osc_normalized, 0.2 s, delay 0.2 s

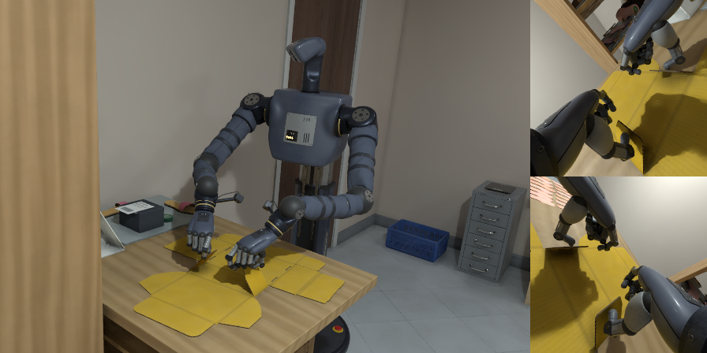R 687 -25 56, 12 7 -99, 87 47 13, 30, tips 20 16 107, 16 77 107, 6 43 75, -10 40 66, -22 39 60. L 695 113 57, 11 -8 -99, -82 55 -14, 30, tips 22 -15 107, 16 -78 108, 6 -43 74, -10 -40 66, -22 -39 59. Base. Camera 1723 668 661, -86 -43 -27, -46 88 7

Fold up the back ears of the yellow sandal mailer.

[0.004, -0.021, -0.112, 0.001, 0.005, -0.002, 0.36, -0.011, 0.000, 0.003, 0.000, 0.000, 0.000, 0.000, 0.000, 0.000, 0.000, 0.000, 0.000, 0.000, 0.000, 0.000, -0.001, 0.017, -0.111, 0.001, 0.006, 0.001, 0.35, -0.018, -0.001, -0.004, 0.000, 0.000, 0.000, 0.000, 0.000, 0.000, 0.000, 0.000, 0.000, 0.000, 0.000, 0.000, 0.000, 0.000, 0.000]
